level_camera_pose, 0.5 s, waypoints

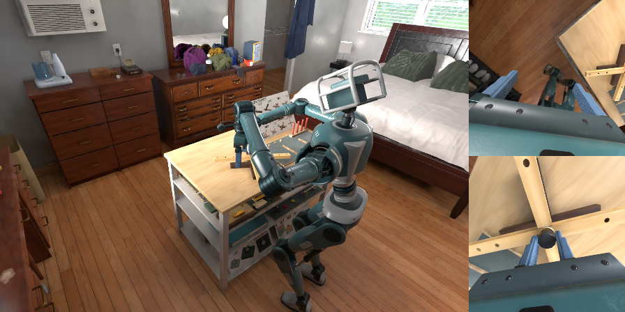R 138 873 1368, 1 100 0, -100 1 -9, 33. L 45 591 890, 0 100 0, 23 0 97, 110. Base. Camera 978, 1 55 83, 100 -3 0
R535718592501600500400501491033 L511648473500600500523500597110 B500500500

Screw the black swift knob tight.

R535719592501600501453500588000
